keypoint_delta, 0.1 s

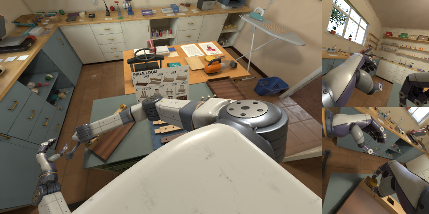R -439 655 194, -4 100 -2, -95 -3 31, 9, tips 9 30 125, 20 63 125, 7 45 69, -10 42 62, -22 41 55. L -553 604 174, 12 31 94, 79 55 -28, 46, tips 15 -16 124, 20 -77 125, 4 -77 125, -13 -78 121, -28 -80 109. Base. Camera 1611, 0 83 56, 100 0 0

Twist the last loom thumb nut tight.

R500500500492499503509500497t509511497i497490497m500500500r500500500l500500499 L500500500504502499497497501t500500500m500500500r500500500l500500501 B500500500
